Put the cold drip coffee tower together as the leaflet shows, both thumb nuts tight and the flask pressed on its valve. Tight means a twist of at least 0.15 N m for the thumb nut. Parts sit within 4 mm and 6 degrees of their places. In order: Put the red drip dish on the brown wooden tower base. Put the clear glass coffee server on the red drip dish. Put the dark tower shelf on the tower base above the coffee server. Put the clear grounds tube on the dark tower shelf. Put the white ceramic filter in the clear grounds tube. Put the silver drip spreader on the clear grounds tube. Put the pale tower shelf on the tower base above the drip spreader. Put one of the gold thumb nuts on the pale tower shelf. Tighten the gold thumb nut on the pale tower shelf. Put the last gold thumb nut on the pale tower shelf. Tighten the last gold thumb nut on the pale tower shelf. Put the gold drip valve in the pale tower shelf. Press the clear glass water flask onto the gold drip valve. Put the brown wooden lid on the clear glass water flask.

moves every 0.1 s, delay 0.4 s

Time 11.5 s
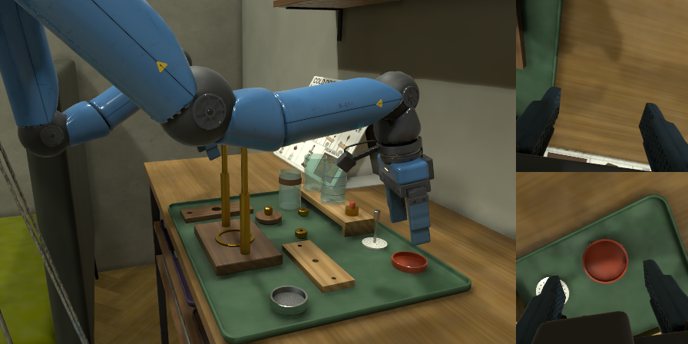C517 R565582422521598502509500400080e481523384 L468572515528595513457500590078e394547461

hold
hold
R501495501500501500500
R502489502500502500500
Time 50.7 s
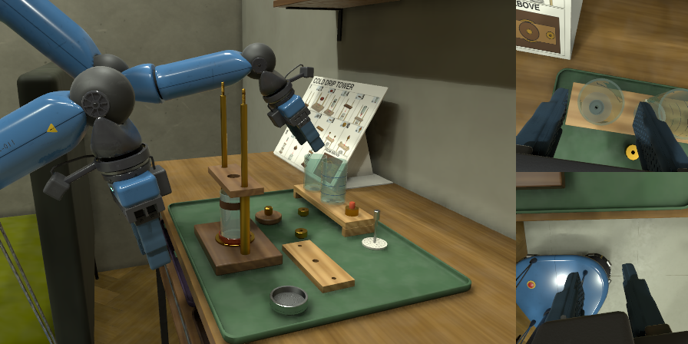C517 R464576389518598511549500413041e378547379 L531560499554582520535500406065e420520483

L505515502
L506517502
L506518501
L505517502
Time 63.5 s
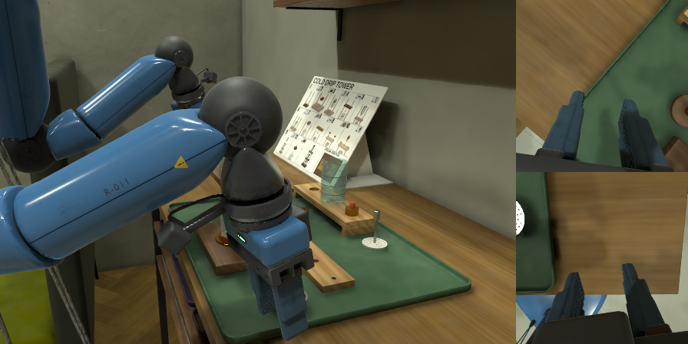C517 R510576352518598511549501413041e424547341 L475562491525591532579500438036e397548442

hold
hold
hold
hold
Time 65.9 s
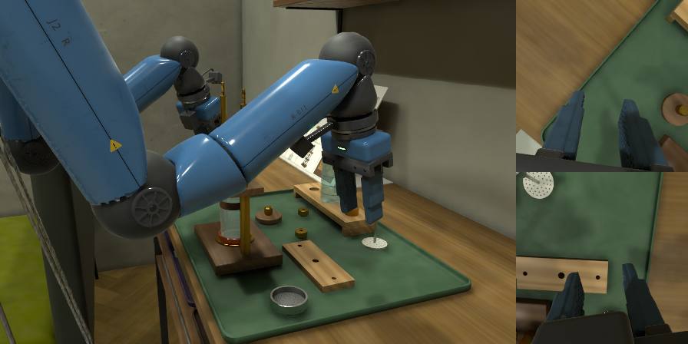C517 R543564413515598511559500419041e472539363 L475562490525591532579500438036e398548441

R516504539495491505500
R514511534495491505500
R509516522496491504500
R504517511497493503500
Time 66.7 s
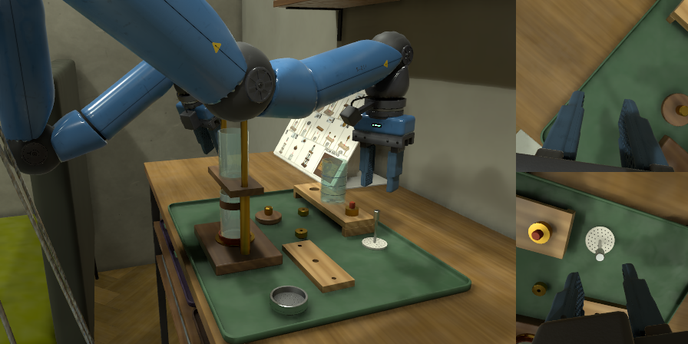C517 R555569441500600500576500435041e494512388 L475562490525591532579500438036e398548441

hold
R501506500
R501513500
R500518499
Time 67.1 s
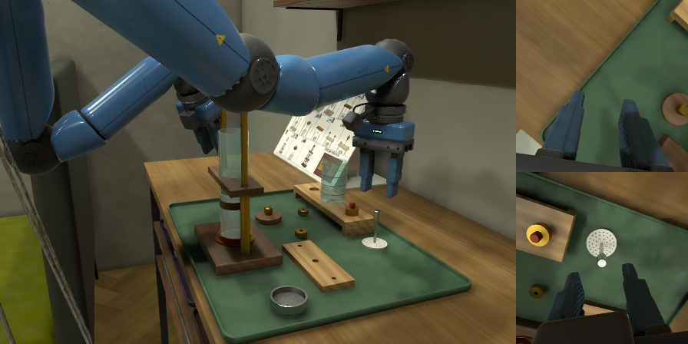C517 R555569441500600500577500436041e494512389 L475562490525591532579500438036e398548441

R500520499
R500518500
R500513500
R499507500
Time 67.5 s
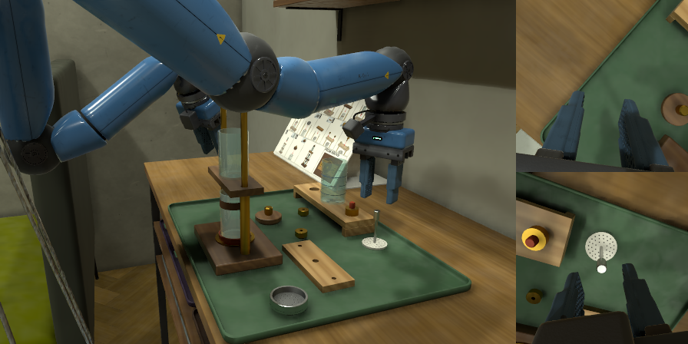C517 R556575440500600500577500436041e495511389 L475562490525591532579500438036e398548441

hold
hold
R500500500500499500460
hold
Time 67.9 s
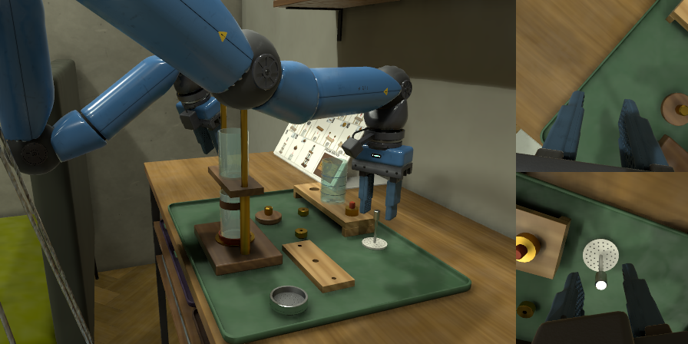C517 R556580440500600500577500436041e495511389 L475562490525591532579500438036e398548441

hold
hold
hold
hold
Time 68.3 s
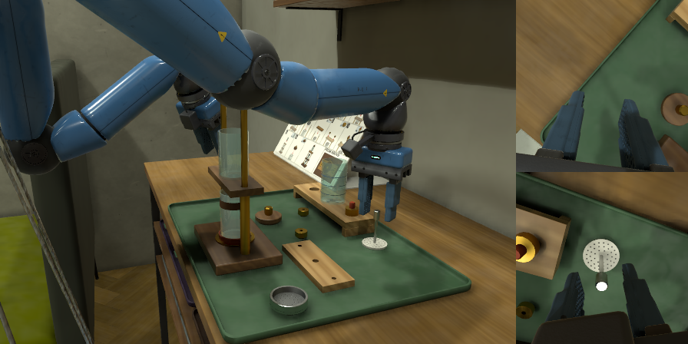C517 R556580440500600500577500436041e495510389 L475562490525591532579500438036e398548441

hold
hold
hold
hold
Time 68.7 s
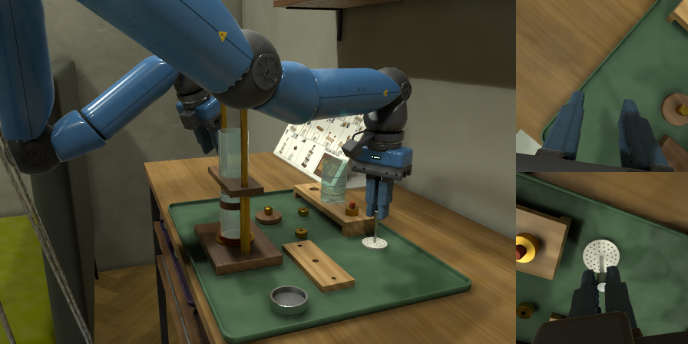C517 R556580441500600500577500436011e495510389 L475562490525591532579500438036e398548441

R500491499
R500482499
R499478496
R499478491
R499480481500499500500
R499484472500497500500
R499489471500497500500
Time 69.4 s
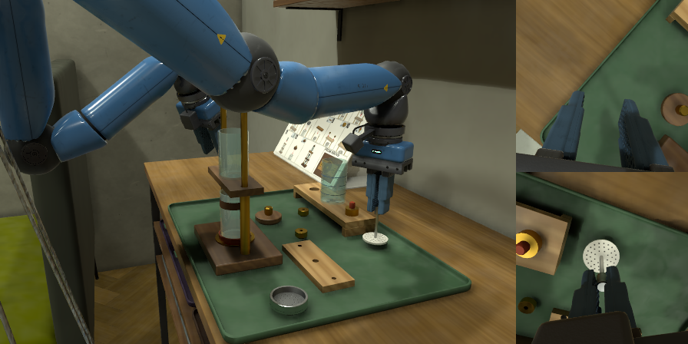C517 R556574440500600500577500436011e494512388 L475562490525591532579500438036e398548441

R498494477499497501500
R498498488499498501500
R499499497
hold
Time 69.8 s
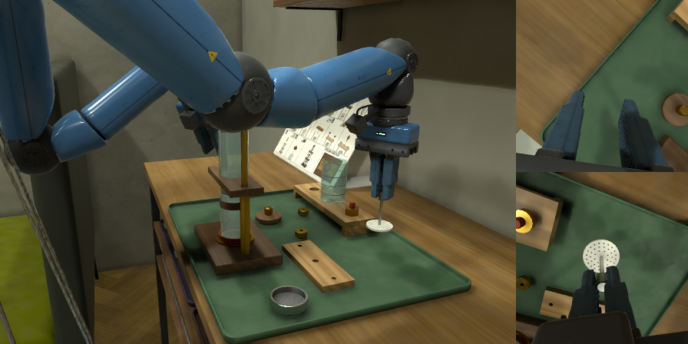C517 R555567431501600500579500438011e492520381 L475562490525591532579500438036e398548441

hold
R500499500
R500495500e500496500 L500495499e500496500
R500488500e500488500 L500488500e500488500
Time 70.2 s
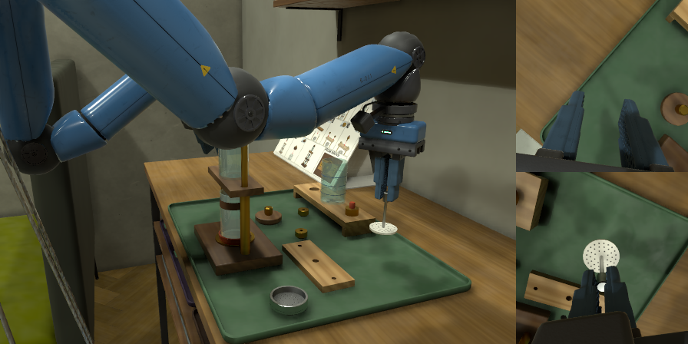C517 R555566426500600500580500440011e491521380 L475562490525591532579500438036e398548441

R500481500e500482500 L500481500e500481500
R500475500e500479500 L499476500e502479501
R500475500e500479500 L499475500e502480501
R500477500e500480500 L500477500e501480501
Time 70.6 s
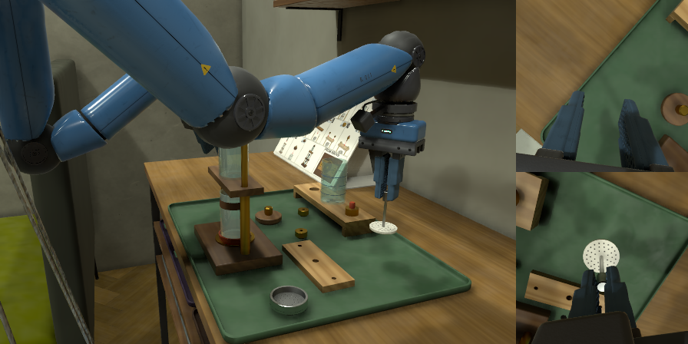C517 R555564426500600500580500440011e491519380 L475560490525591532579500438036e398546441

R499480500e500481500 L500480500e500480500
R500481500e499481500 L500481500e499480500
R500480500e500480500 L499480499e499480500
R500482500e499481499 L499483499e498480499
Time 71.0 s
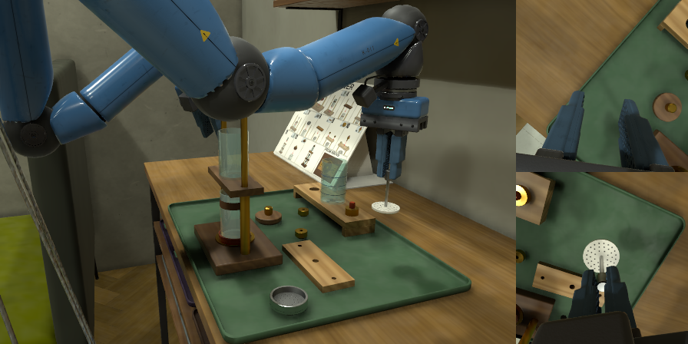C517 R555553426500600500580500440011e492509380 L475549490525591532579500438036e399537441

R499488500e499484499 L500489500e496482498
R499496499
hold
hold
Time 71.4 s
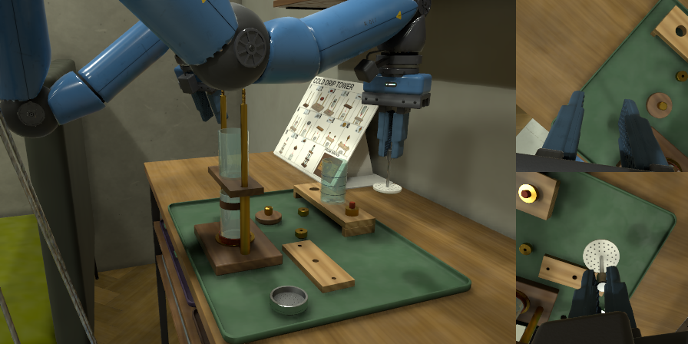C517 R555545427500600500580500440011e492500380 L475541490525591532579500438036e399528441

hold
hold
B498499500
B490496500
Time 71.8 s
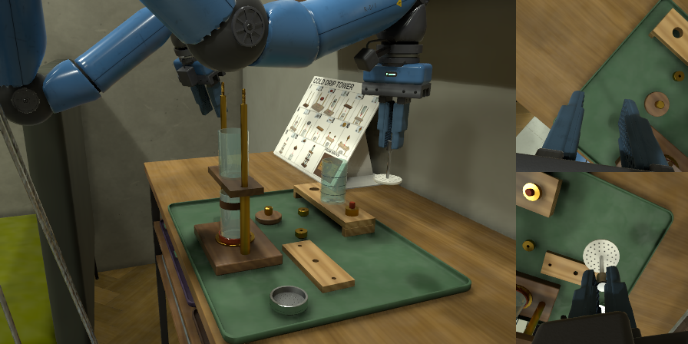C517 R555544426500600500580500440011e491498380 L475540490525591532579500438036e398526441

B477491500
B464487500
B454483500
B448481499
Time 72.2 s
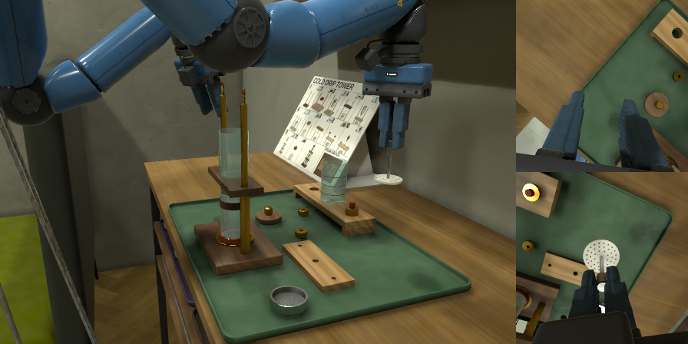C517 R554544426500600499580500440011e490498378 L475540490525591532579500438036e397526439

B445480499
B447480500
B453482500
B461486500
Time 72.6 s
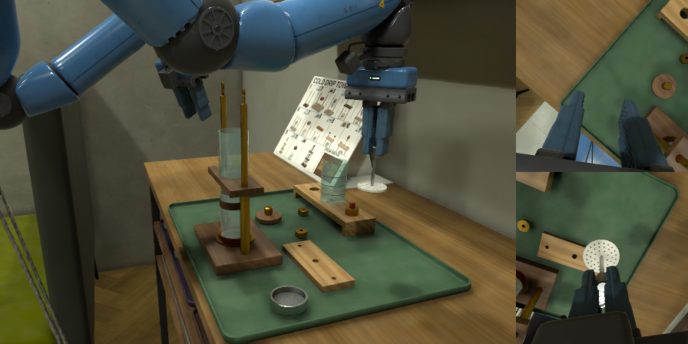C517 R541544414500600499580500440011e475498365 L462540478525591532579500438036e382526426

B472490500
B485494500
hold
hold
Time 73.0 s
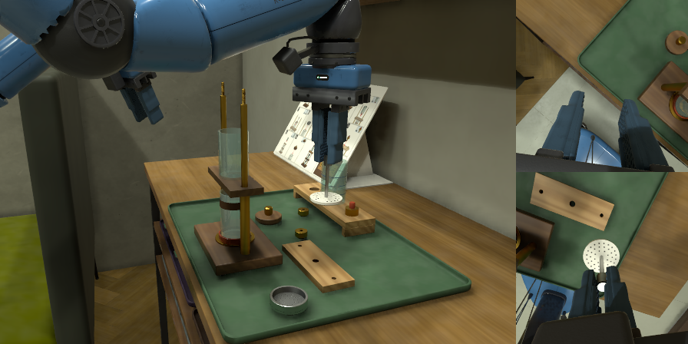C517 R520543396500600500580500440011e457498350 L441539460526591532579500438036e364526411

hold
hold
hold
hold
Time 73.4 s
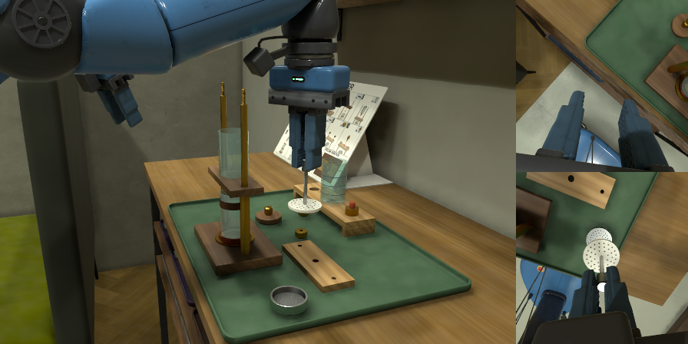C517 R517543393500600500580500440011e454498347 L438539457526591532579500438036e361526408

hold
hold
hold
hold
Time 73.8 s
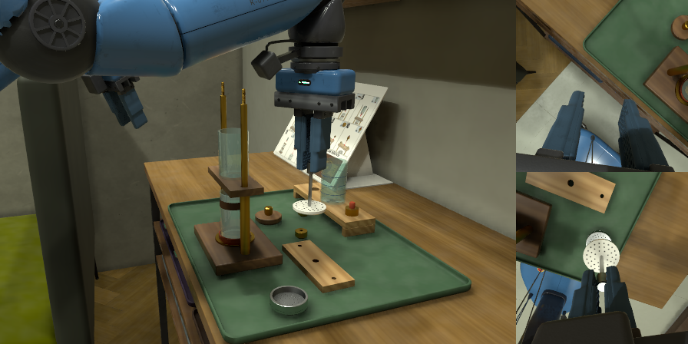C517 R518543394500600500580500440011e454498347 L438540458525591532579500438036e361526409

R505494507500504500500
R509486513501508499500
R512479522502509498500
R513475530502509498500
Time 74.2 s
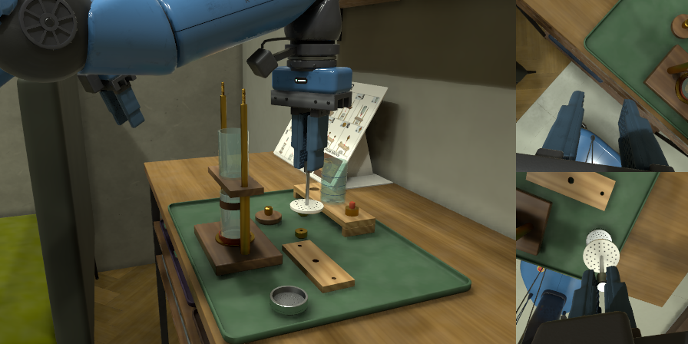C517 R518544394500600500580500440011e454498347 L438540458525591532579500438036e361526408

R510473538502503498500
R505474543502495498500
R497477544502488498500
R488478543502484499500
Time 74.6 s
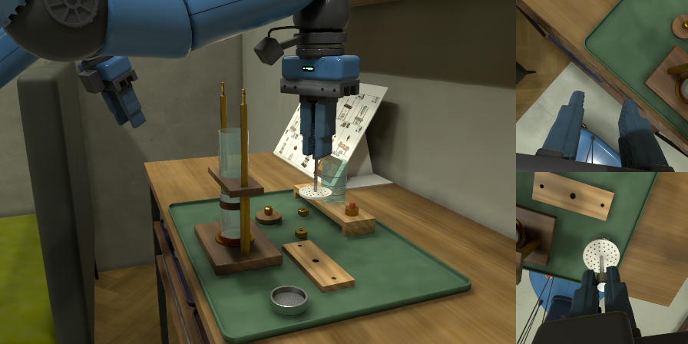C517 R523535403502600502572500430011e459489354 L438540458525591532579500438036e361526408

R477480538502483499500
R468482532501485499500
R460488524500489500500
R455492517499492501500
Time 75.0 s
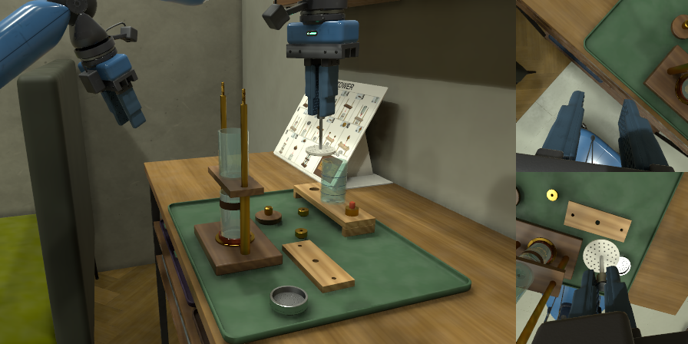C517 R522525423503600505582500442011e461474365 L439540458525591532579500438036e361526408

R454497511498496502500
R457501507497499502500
R468507503496500502500
R479509500496501502500
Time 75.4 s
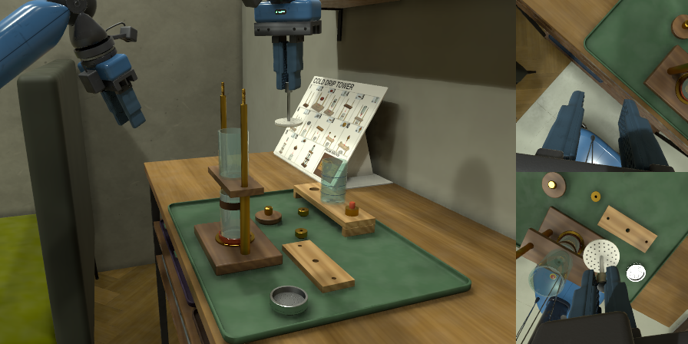C517 R507520433503600506590500457011e453478370 L438540458525591532579500438036e361526408

R490506499498501502500
R497502499
hold
hold
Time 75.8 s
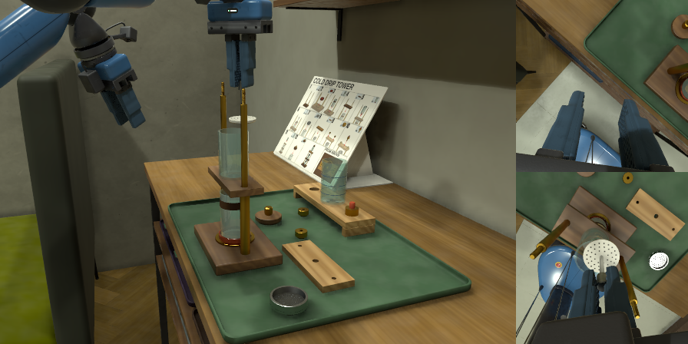C517 R491521436501600501591500459011e446483372 L438540458525591532579500438036e361526408

hold
R500501500
R500503499
R500504499
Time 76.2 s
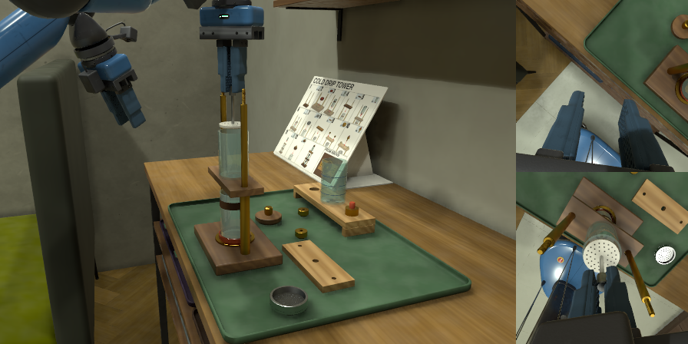C517 R489522436499600500591500458011e445484372 L438540458525591532579500438036e361526408

R501504499
R500504499
R500504500
R500504500
